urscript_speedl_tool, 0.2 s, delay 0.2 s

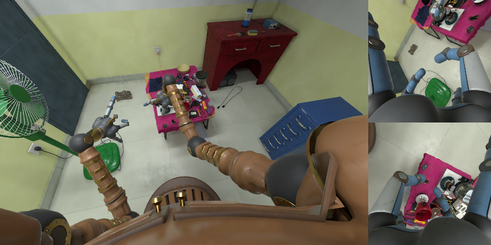R -156 744 615, -24 97 1, 7 0 100, 36, tips 0 -28 179, 146 0 157, 0 28 179, -146 0 157. L -411 636 444, 6 57 82, 100 0 -7, 40, tips 0 30 163, 144 0 160, 0 -30 163, -144 0 159. Camera 982, 0 83 56, 100 0 0

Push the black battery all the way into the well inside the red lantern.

speedl(in_tool([-0.022, 0.002, 0.089, 0.00, 0.00, 0.00]), a=5) # right
rq_move(208) # right
set_thumb([0.000, 0.000, 0.000]) # right
set_index([0.000, 0.000, 0.000]) # right
set_middle([0.000, 0.000, 0.000]) # right
set_ring([0.000, 0.000, 0.000]) # right
speedl(in_tool([-0.073, 0.002, 0.056, 0.00, 0.00, 0.00]), a=5) # left
rq_move(203) # left
set_thumb([0.000, 0.000, 0.000]) # left
set_index([0.000, 0.000, 0.000]) # left
set_middle([0.000, 0.000, 0.000]) # left
set_ring([0.000, 0.000, 0.000]) # left
